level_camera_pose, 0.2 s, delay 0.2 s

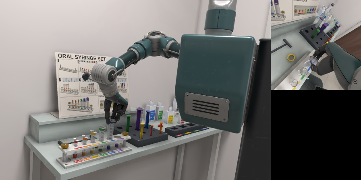R -74 270 906, -5 100 0, 51 3 86, 20, tips 15 29 124, 23 64 125, 6 64 125, -10 43 56, -22 42 51. Base. Camera 411, 1 15 99, 100 -10 0
R482568477495600500551503586020t500500500i500500500m500500500r500500500l500500500 B500500500

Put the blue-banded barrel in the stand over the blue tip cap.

R482570477495600500551503586005t502510497i499494498m500497499
